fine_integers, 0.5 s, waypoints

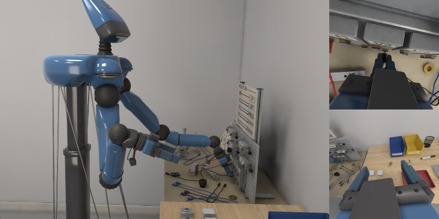R 375 -468 403, 92 13 -37, 14 -99 0, 94. L 737 246 68, 46 0 -89, 1 -100 0, 14. Base. Camera 342 -1674 785, -1 99 -17, 100 1 3
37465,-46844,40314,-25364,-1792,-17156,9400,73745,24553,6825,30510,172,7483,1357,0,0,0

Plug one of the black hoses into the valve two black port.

37788,-46815,40205,-25388,-1794,-17126,9400,75357,24576,7064,30455,172,7741,0,17,-28,-5
